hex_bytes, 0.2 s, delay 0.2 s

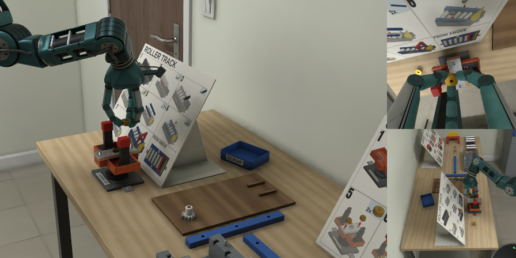R -164 493 1248, 0 100 0, -25 0 -97, 19, tips 0 -18 152, 16 9 152, -15 9 152. Base. Camera 646, 0 38 92, 100 -1 0

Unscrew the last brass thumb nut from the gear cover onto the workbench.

5C77B87FD80981599CF86800800800800800800800800800800800800
